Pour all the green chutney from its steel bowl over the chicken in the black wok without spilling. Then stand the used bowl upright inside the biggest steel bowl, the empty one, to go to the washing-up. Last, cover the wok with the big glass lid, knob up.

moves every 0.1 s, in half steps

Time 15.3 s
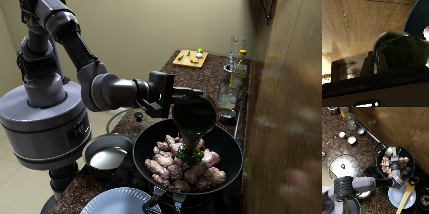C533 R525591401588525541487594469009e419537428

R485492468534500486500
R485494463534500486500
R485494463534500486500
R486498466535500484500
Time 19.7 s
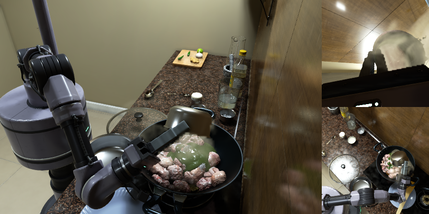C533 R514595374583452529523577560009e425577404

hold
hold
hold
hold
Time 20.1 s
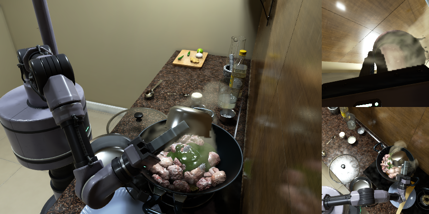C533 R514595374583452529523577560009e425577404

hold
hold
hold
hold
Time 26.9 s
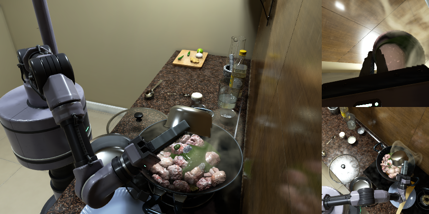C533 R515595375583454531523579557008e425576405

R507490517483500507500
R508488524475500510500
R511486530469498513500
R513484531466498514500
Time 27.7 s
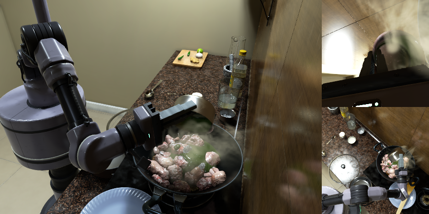C533 R520590388588488545506599514008e422558411

R511494532465498516500
R510496534467498517500
R506496532467500517500
R504498531467500517500
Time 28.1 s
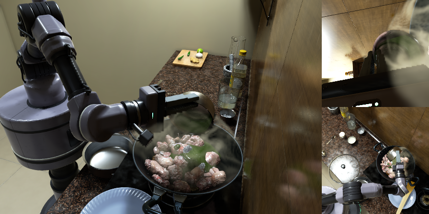C533 R521590395588510546494599488008e420547419

R501500530466500519500
R498502526466500519500
R496500525468500519500
R494502526469500520500
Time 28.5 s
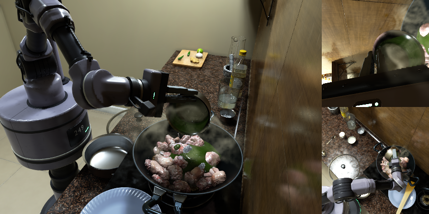C533 R521590401586533540481591464008e417536428

R490506524469502522500
R488508523469502522500
R488510523469504522500
R488512523470506523500
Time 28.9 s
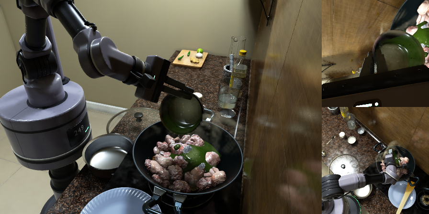C533 R518593406580554527467576444008e413527439

R484512523470506523500
R481514524470508523500
R477514522471510526500
R475514523471510526500
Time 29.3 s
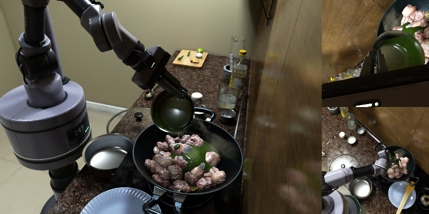C533 R514596411570571508451555432008e408521450

R473516522472512524500
R473518522474514525500
R471518521476514526500
R470520519476514526500
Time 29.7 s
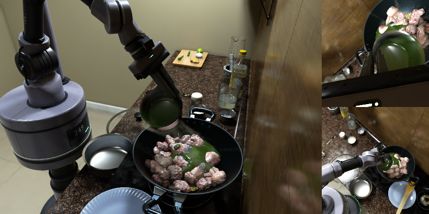C533 R508600415556582486437531429008e404517460

R468520519475514528500
R468520519477514528500
R461522519477516528500
R457522519477516528500
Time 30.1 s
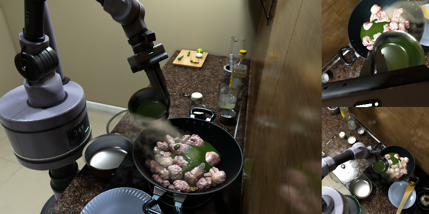C533 R500605419537586465426505433008e404516466

R449522521477518528500
R441526524479520528500
R427530528480524521500
R415532535483526516500
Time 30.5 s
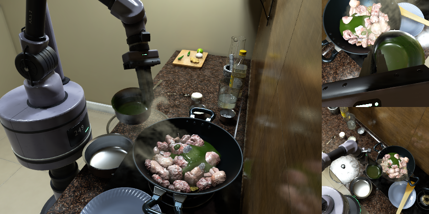C533 R486610424517584448418483446008e404516470

R406530540486526506500
R404532543488524501500
R409546541491522500500
R419562535491520500500
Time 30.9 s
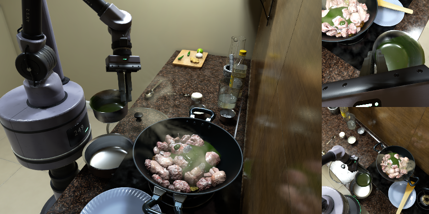C533 R466619433509578439410480461008e398514474

R435582526491514500500
R452594518494510499500
R470604511496506500500
R483608507496502500500
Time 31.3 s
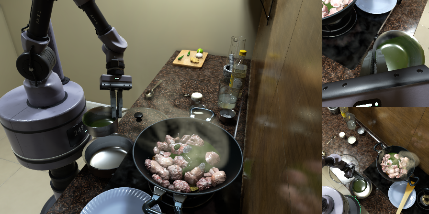C533 R457640436506574433408479469008e410518477

R494598504
R496582503498500499500
R497560501
R499540502
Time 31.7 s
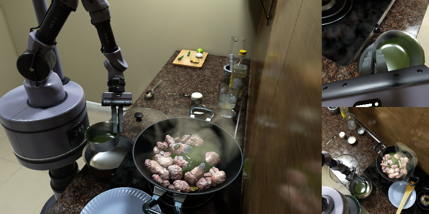C533 R457656437506573432407478469008e429528480

R499520502
hold
R500500500
hold
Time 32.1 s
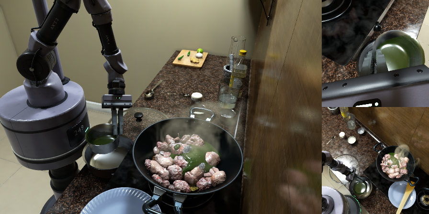C533 R457658437506573432407479469008e431529481

R500500500498500499500
hold
hold
hold
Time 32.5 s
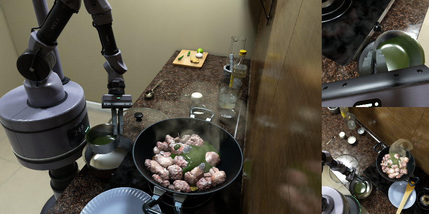C533 R457658437507573432407479469008e432530481

hold
hold
hold
hold
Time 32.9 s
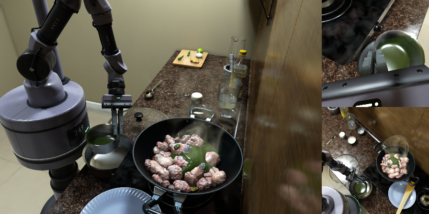C533 R457658437507573432407479469008e432530481

R501512498499500502500
R501528498
R502550496
R502568496497500501500
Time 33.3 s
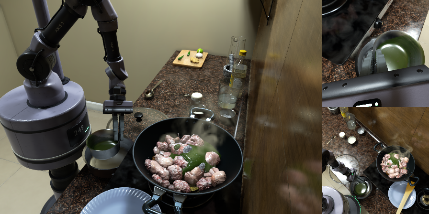C533 R457666436505572431407478469008e438535481

R501574498
R501568503500498500500
R499552502
R499538502
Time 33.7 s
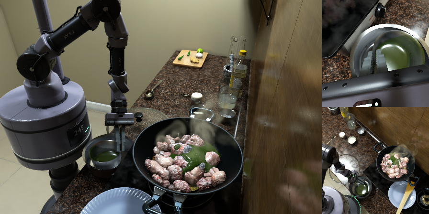C533 R457680436506572430408477469008e450549483

R499528502
R500522500
hold
hold
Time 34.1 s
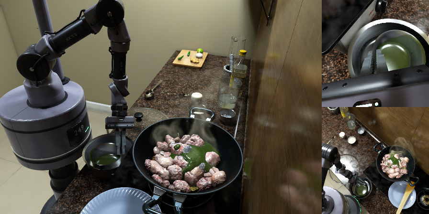C533 R457683436505572431408477469009e453553483

hold
hold
R500504500501500498520
hold
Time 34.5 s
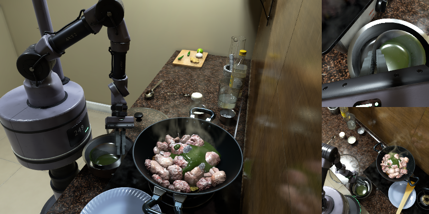C533 R457683436506572431408477469009e452553483

hold
hold
hold
hold
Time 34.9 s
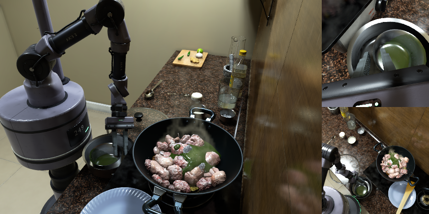C533 R457684436506572431408478469029e453553483

hold
hold
hold
hold
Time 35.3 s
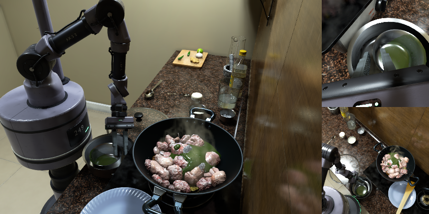C533 R457684436506572431408478469029e453553483

hold
R501488498
R501474498
R500452500
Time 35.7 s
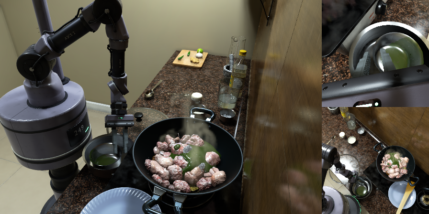C533 R457680436506572431408478468029e451550483

R500432504
R505424525503496499500
R510426550508490497514
R517450576511484496500
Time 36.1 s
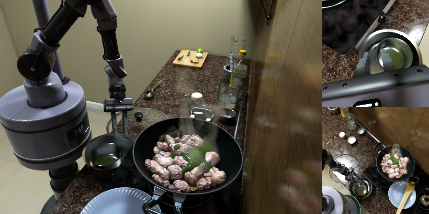C533 R459664444512575435409481463029e437535484

R522478594513482496528
R525498605517480497500
R525506609519478498540
R525508609519478498525
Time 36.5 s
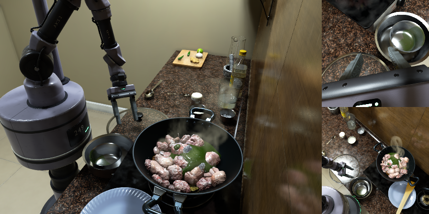C533 R464663467523581446416488447070e428530494

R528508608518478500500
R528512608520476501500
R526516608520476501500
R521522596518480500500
